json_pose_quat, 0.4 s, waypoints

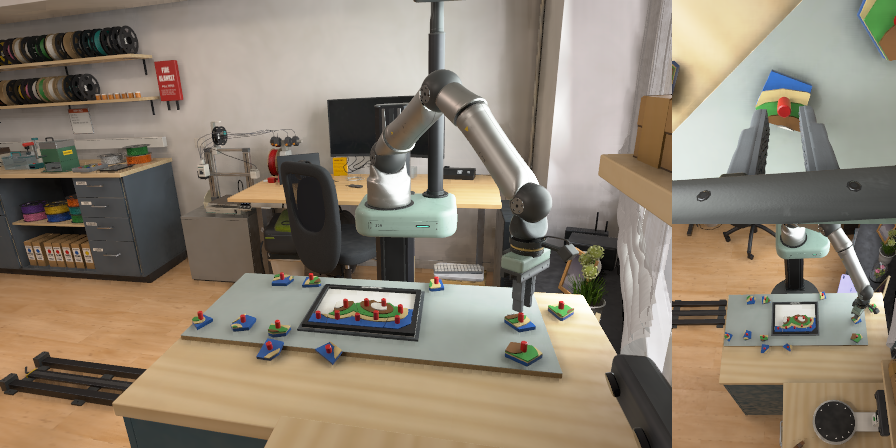R 551 343 68, 0 0 -100, 77 -63 0, 24. Base. Camera 1441 170 544, -92 -24 -31, -23 97 -6
{"arm": {"position": [0.551, 0.343, 0.068], "rotation": [0.001, 0.903, 0.429, 0.001], "gripper": 0.024}, "base": [0.000, 0.000, 0.000]}

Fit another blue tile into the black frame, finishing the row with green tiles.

{"arm": {"position": [0.552, 0.343, 0.042], "rotation": [0.001, 0.903, 0.429, 0.002], "gripper": 0.023}}
